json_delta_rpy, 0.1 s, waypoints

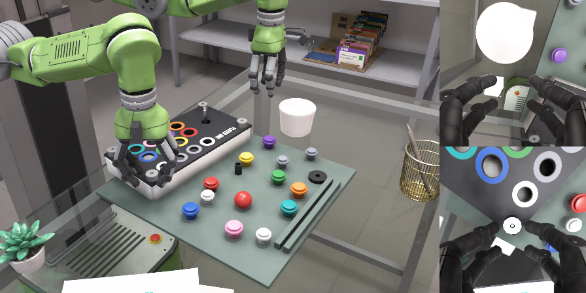R 446 -149 76, 0 0 -100, 86 51 0, 31, tips 18 -24 146, 18 23 147, -18 23 147, -18 -23 147. L 495 229 119, 0 0 -100, 16 -99 0, 40, tips 19 28 147, 18 -28 147, -18 -28 147, -18 28 147. Base. Camera 912 -600 551, -47 69 -55, 84 55 -2

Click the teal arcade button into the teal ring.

{"right": {"position": {"x": 47.3, "y": 19.0, "z": 10.0}, "rotation": {"roll": -0.1, "pitch": 0.1, "yaw": -20.4}, "grip": 0.27, "thumb": {"thumb_x": 0.0, "thumb_y": -1.0, "thumb_z": 1.0}, "index": {"index_x": 0.0, "index_y": 2.0, "index_z": 0.0}, "middle": {"middle_x": 0.0, "middle_y": 1.0, "middle_z": 0.0}, "ring": {"ring_x": 0.0, "ring_y": -1.2, "ring_z": 0.0}}, "left": {"position": {"x": -0.4, "y": -0.7, "z": 0.4}, "index": {"index_x": 0.0, "index_y": 1.0, "index_z": 0.0}, "middle": {"middle_x": 0.0, "middle_y": 1.0, "middle_z": 0.0}, "ring": {"ring_x": 0.0, "ring_y": -1.0, "ring_z": 0.1}}, "base": {"forward": 0.1, "left": -0.5, "turn_left": 0.0}}
